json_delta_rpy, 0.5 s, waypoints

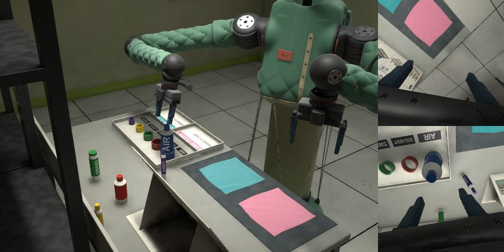R 602 -387 210, 21 -10 -97, 42 91 0, 71. L 783 203 348, 0 0 -100, 0 100 0, 110. Base. Camera 1736 299 871, -79 -40 -47, -46 89 1

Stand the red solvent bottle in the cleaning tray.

{"right": {"position": {"x": 196.2, "y": -5.3, "z": -18.3}, "rotation": {"roll": -3.3, "pitch": -6.7, "yaw": 25.5}, "grip": 0.59}, "left": {"position": {"x": 0.9, "y": -0.2, "z": -0.6}, "rotation": {"roll": -0.1, "pitch": 0.0, "yaw": 0.0}}}
